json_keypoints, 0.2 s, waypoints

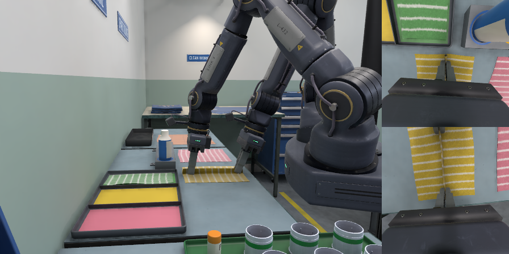R 318 23 16, 33 12 -94, 34 -94 0, 2. L 457 76 15, 14 5 -99, 34 -94 0, 2. Base. Camera 213 890 291, 29 -94 -16, -96 -29 0
{"right": {"points": [279.1, 8.7, 128.6, 314.5, 33.8, 16.2, 322.2, 12.7, 16.1]}, "left": {"points": [440.5, 69.7, 133.2, 461.2, 65.4, 14.6, 453.6, 86.4, 14.6]}, "base": [0.0, 0.0, 0.000]}

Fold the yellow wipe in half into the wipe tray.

{"right": {"points": [280.4, 9.1, 136.0, 315.6, 34.2, 23.5, 323.4, 13.0, 23.5]}, "left": {"points": [440.6, 69.7, 140.3, 461.5, 64.8, 21.7, 453.5, 86.9, 21.7]}, "base": [-0.1, 0.0, 0.000]}
